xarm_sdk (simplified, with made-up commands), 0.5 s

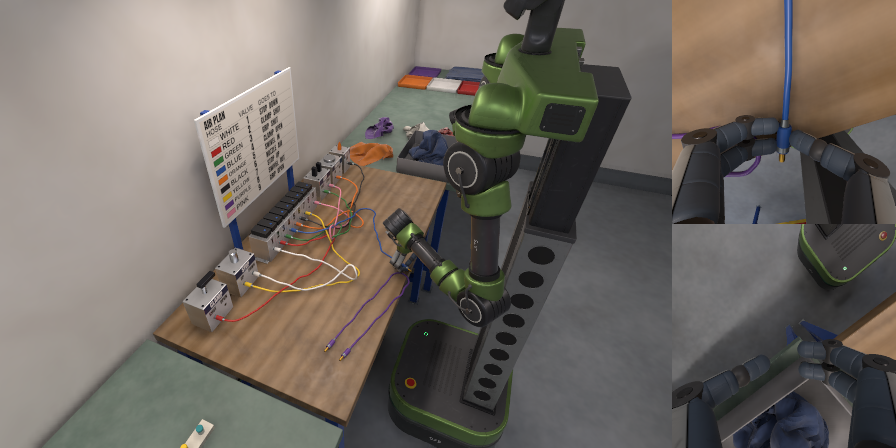R 154 -622 103, -14 10 -98, 57 82 0, 27, tips 0 -22 129, 12 21 131, -12 21 130. L 255 43 2, 4 6 -100, -48 -87 -7, 10, tips 0 14 130, 12 -14 132, -12 -13 131. Base. Camera 56 1011 969, 34 -71 -62, -91 -41 -3
right.set_servo_cartesian([153.6, -622.2, 103.3, 179.9, -10.0, 145.0])
right.set_gripper_position(179)
right.move_thumb(0.0, -22.2, 129.4)
right.move_index(11.5, 21.4, 130.9)
right.move_middle(-11.5, 21.3, 130.3)
left.set_servo_cartesian([255.1, 42.5, 1.8, -176.0, -0.3, -28.9])
left.set_gripper_position(69)
left.move_thumb(0.0, 13.8, 129.7)
left.move_index(11.5, -13.6, 131.6)
left.move_middle(-11.5, -13.4, 131.0)
base.move(0.0, 0.0, 0.0)

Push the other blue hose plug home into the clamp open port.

right.set_servo_cartesian([154.0, -622.3, 103.1, 179.8, -10.1, 145.0])
right.set_gripper_position(184)
right.move_thumb(0.0, -22.4, 129.1)
right.move_index(11.5, 21.3, 131.0)
right.move_middle(-11.5, 21.6, 130.4)
left.set_servo_cartesian([277.0, 10.7, 0.2, -176.0, -0.3, -28.8])
left.set_gripper_position(58)
left.move_thumb(0.0, 13.7, 130.6)
left.move_index(11.5, -11.7, 130.7)
left.move_middle(-11.5, -12.7, 130.6)
base.move(0.0, 0.1, 0.0)
